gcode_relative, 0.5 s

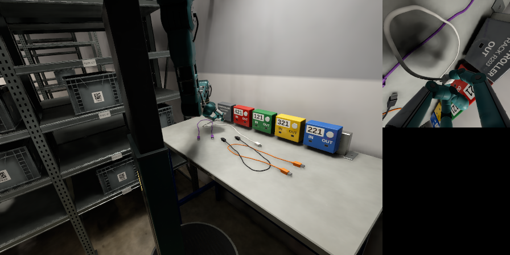R 379 235 69, 64 -5 -77, 76 -5 64, 24, tips 0 29 105, 13 8 149, -14 8 149. Base. Camera -216 -687 479, 37 85 -38, 90 -43 -10

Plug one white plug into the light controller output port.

G91 G1 X5.6 Y34.4 Z2.2 A0.2 B-0.4 C11.7 S9.1
